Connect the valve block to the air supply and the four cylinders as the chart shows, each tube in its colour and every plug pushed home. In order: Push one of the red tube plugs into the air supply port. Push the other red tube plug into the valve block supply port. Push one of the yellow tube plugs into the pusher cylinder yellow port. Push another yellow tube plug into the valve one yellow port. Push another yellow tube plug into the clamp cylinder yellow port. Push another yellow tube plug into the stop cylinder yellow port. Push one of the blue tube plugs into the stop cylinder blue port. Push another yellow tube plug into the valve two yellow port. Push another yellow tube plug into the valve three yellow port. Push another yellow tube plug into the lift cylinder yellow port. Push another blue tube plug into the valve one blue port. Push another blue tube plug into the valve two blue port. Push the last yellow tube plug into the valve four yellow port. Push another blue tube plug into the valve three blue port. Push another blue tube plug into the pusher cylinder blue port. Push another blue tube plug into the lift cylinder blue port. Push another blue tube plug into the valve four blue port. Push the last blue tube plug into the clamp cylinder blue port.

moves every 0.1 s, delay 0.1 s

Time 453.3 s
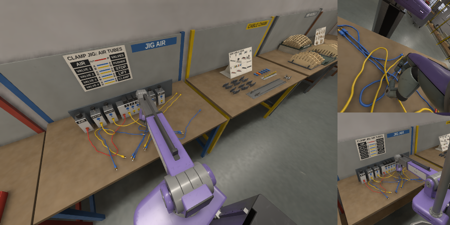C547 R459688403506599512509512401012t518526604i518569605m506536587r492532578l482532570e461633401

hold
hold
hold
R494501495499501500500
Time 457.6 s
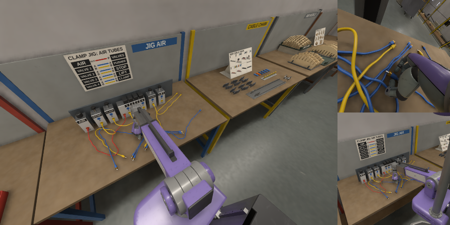C546 R446708387508599512492512401007t518529604i518565603m506536587r492532578l482532570e452650388

R500502501i500497501
Ri500497501
Rt499503500i500497501
Rt500504500i501496501
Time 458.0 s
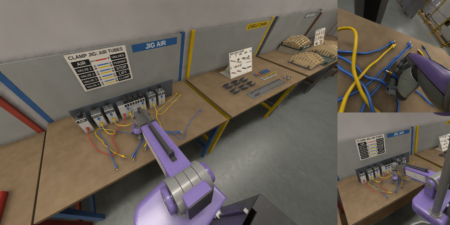C547 R445709387508599512492512401002t518531604i519560603m506536587r492532578l482532570e452650388

Rt500505500i501496500
Ri500501501
Rt500507496i500495497m500499498r500499498l500500499
Rt501513492i502489493m500498496r500499496l501499497
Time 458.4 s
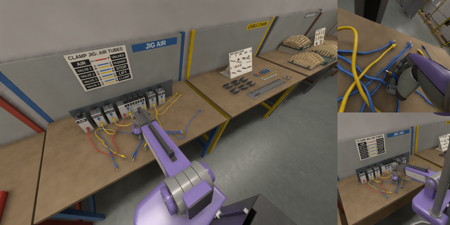C547 R445709387508599512492513401000t518533605i519558603m506536587r492531578l482532570e452650388

Rt502518489i503484490m500498496l502499496
Rm500498496r500499496l502499496
Rm500498496r500499496l502500496
Rt502517490i503485490m500498496r500499496l501499496
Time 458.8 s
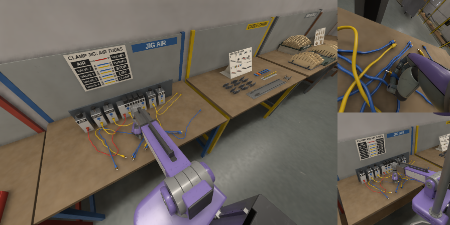C547 R445709387508599512492513401000t518535604i520557603m506534582r492530574l483531565e452650388

R500497499m500499496r500499496l501499496
R500490499t502517489m501499496r500499496l500499496
R499481499500503500500m501499496r500499496
R496471499500508500500t502518488m500499496r500499496l500500498
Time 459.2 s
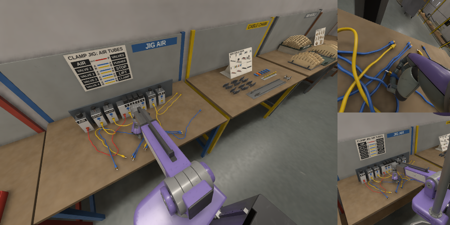C547 R445706387508599512491513401000t518535605i519557603m507532577r492529569l484530560e452647387

R492469498500516500500m500499496r500499496l500501498
R488472498500523499500
R486478498500528499500m500500497r500500496l500501499
R484481499500530499500
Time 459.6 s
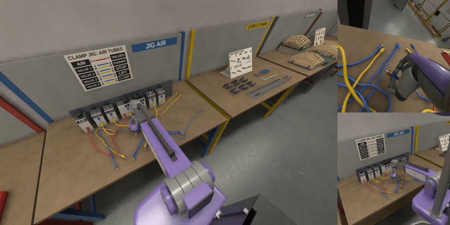C547 R441695386512599509466513407000t518535605i519557603m507531573r492528566l483531557e454639387

R484482498500530500500
R485482498500530500500m500501498r500501498l501500500
R485481497500531500500
R484482497500531499500
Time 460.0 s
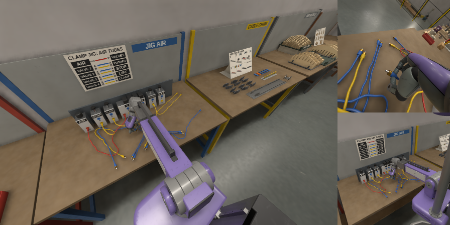C547 R435689385516599504433514427000t518535605i519557603m507532570r492529564l483531557e456633384

R484484497499530499500
R483487497499530500500
R484491498499530500500
R484495497500531500500
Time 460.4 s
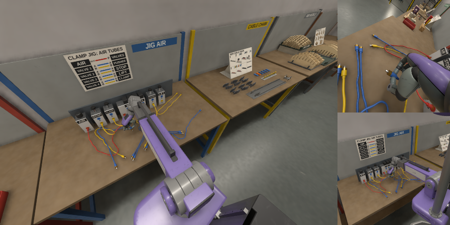C547 R429684384518598496410514459000t518535605i519557603m507533570r493529564l483531556e457629379

R484497498500530499500
R485499497500530500500
R485499497499530500500
R486500496499530500500
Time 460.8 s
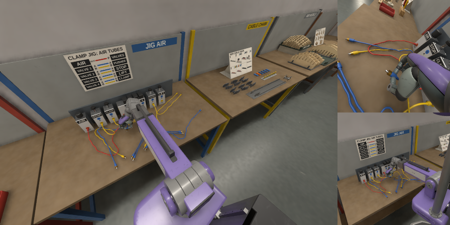C547 R423683383516598488401515496000t518535605i519557603m507533570r493529564l483531556e456628372

R485499496499530500500
R485499496500530500500
R485499496500530500500
R485499496499531500500
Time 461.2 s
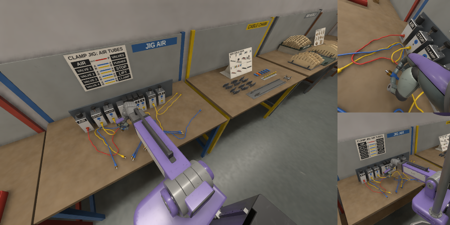C547 R417683381510598482407516534000t517535605i519557603m507533570r493529564l483531556e454628364

R485499496499530500500
R484499496499531501500
R485500496499531501500
R485500496499531501500
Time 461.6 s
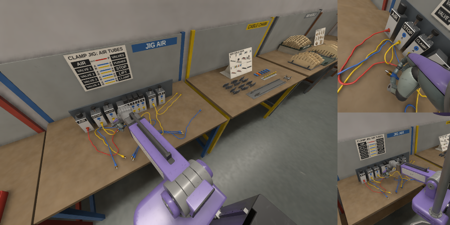C547 R410683380502597477428517567000t517535605i519557603m507533570r493529564l483531556e449628356

R485499496499530500500
R485499496499530500500
R485499496499530501500
R485499496499531501500
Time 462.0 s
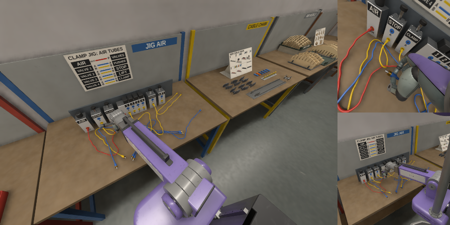C547 R401686375493597477458518589000t517535605i519557603m507533570r493529564l483531556e438630346

R484499496500531501500
R484498497500530501500
R483497497500530501500
R484496498499531501500
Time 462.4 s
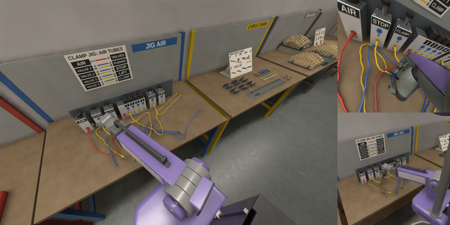C547 R395685374483597481495518598000t517536605i519557603m507533570r493529564l483531556e428630341

R483496498499531501500
R483496499499531502500
R483495498500530501500
R483495498500530501500
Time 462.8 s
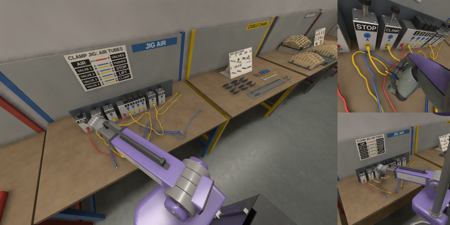C547 R388684373475596488533520592000t517536605i519557603m507533570r493529564l483531556e416629339

R482496499500530501500
R482497501500530502500
R478500508500530501500
R473505518500529501500
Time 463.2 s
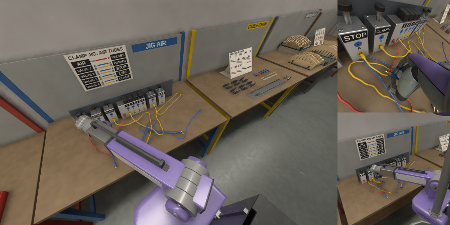C547 R380683374471596499565520573000t517536605i519557603m507533570r493529564l483531556e401629339

R471510527499525500500
R474511529499518500500
R480509526500512500500
R487506519500508501500
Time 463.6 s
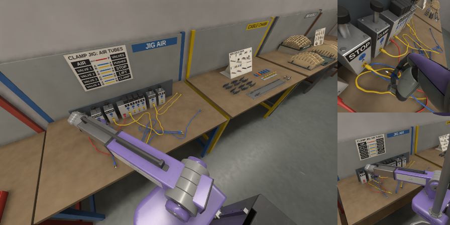C547 R370687384472596506582521553000t517536605i519557603m507533570r493529564l483531556e385632350

R493504512500505501500
hold
hold
R501498500
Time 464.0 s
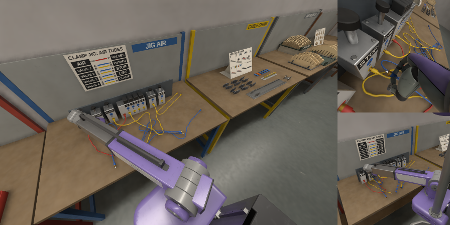C547 R368689387472596508585521549000t517536605i519557603m507533570r493529564l483531556e382633354

hold
hold
hold
hold
R499498503497501498500
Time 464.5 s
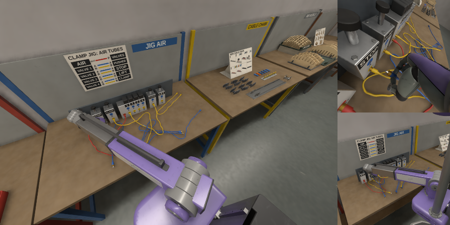C547 R368689387472596508584521549000t517536605i519557603m507533570r493529564l483531556e382633354

R497497507494501496500
R494496511491502495500
R493496513490502495500
R493496514490502495500
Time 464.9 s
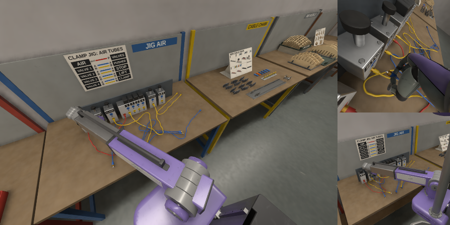C547 R365688390477597499587521545000t517536605i519557603m507533570r493529564l483531556e376632361

R494496515491501495500
R495497513493501496500
R496497510495500497500
R498498506
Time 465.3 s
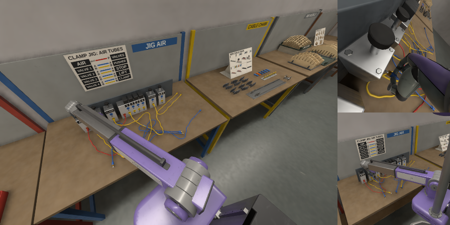C547 R363687395483598490588520542000t517536605i519557603m507533570r493529564l483531556e370631371

R500498503
hold
R501498501
hold
hold
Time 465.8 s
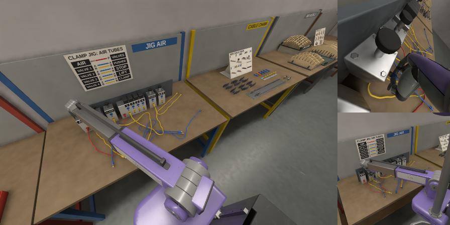C547 R363687396483598489588520542000t517536605i519557603m507533570r493529564l483531556e369630372

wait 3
R501499501
R500500503
R499500505
R499499506
R499499505
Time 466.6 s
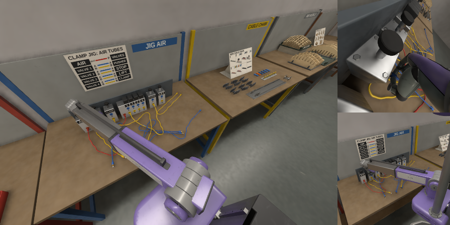C547 R362687397483598489588520542000t517536605i519557603m507533570r493529564l483531556e369631373

R499499505
hold
hold
hold
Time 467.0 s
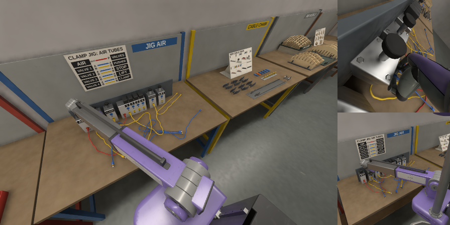C547 R362687398483598489588520542000t516536605i519557603m507533570r493529564l483531556e368631375

R499499502
hold
hold
hold
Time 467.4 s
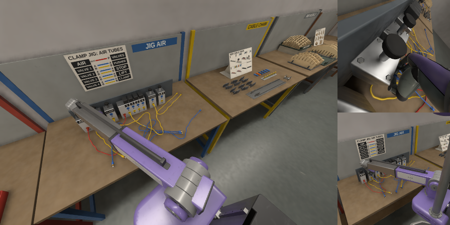C547 R361687398483598489588520542000t516536605i519557603m507533570r493529564l483531556e368631375

hold
R499499503
R499498504499500500500t505517488
R500498503497500499500
hold
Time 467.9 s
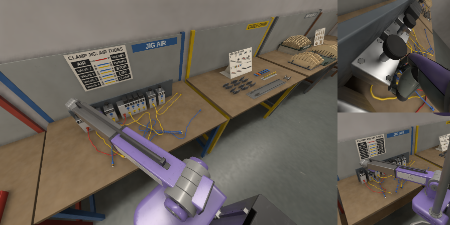C547 R361687398483598488589520542000t517536605i519557603m507533570r493529564l483531556e367631376

R500499503498499499500
hold
hold
hold
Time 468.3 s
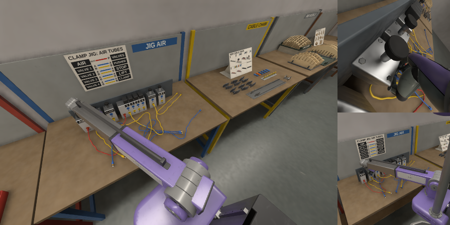C547 R361687398484598486588520542000t517536605i519557603m507533570r493529564l483531556e367631376

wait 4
R501499503
hold
hold
hold
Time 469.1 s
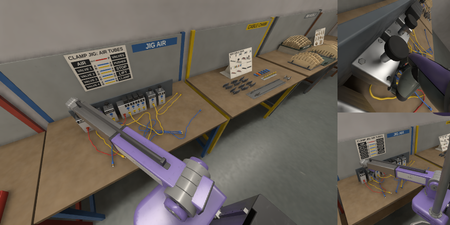C547 R362687398484598486588520542000t517536605i519557603m507533570r493529564l483531556e367630376

hold
R501498504
hold
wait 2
R503499499
